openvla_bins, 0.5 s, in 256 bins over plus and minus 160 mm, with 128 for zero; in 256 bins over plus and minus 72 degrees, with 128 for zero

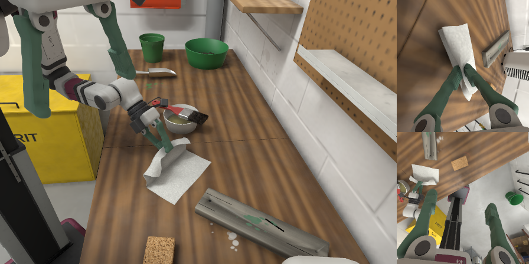R -129 -55 308, -5 78 62, -60 47 -65, 100. L -95 49 792, 57 81 13, 62 -32 -72, 3. Camera 594, 5 -78 -62

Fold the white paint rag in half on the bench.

128 128 128 128 128 128 255 99 134 155 123 133 121 15
